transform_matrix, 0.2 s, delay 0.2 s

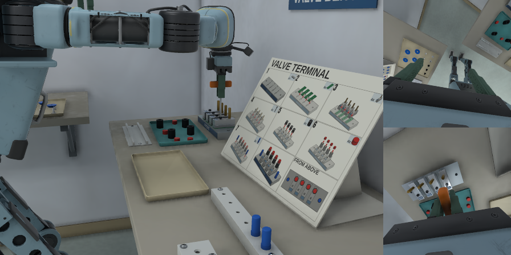R 609 -189 137, 0 0 -100, -40 -92 0, 15. L 330 279 391, 0 0 -100, 0 -100 0, 110. Base. Camera -84 -1206 381, 48 83 -28, 87 -50 -1
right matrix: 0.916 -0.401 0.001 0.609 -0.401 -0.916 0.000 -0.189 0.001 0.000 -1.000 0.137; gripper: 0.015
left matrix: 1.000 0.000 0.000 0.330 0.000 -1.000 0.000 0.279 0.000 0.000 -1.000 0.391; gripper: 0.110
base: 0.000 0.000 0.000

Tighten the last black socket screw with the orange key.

right matrix: 0.204 -0.979 0.001 0.610 -0.979 -0.204 0.000 -0.189 0.001 -0.001 -1.000 0.135; gripper: 0.000
left matrix: 1.000 0.000 -0.001 0.330 0.000 -1.000 0.000 0.279 -0.001 0.000 -1.000 0.391
